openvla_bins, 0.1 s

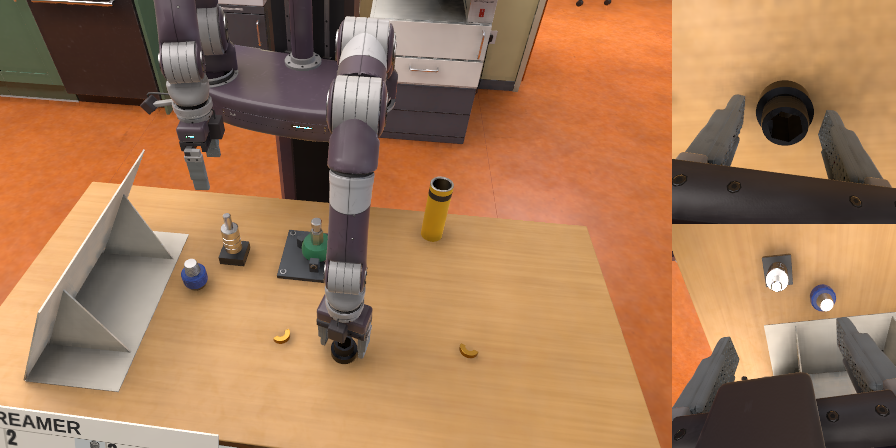R -259 -115 965, 0 70 71, -3 71 -70, 94. L 16 240 967, 0 70 71, 93 26 -26, 70. Base. Camera 893, 1 -70 -71

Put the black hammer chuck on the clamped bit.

128 128 128 128 128 128 255 128 131 131 128 128 128 189 128 128 128
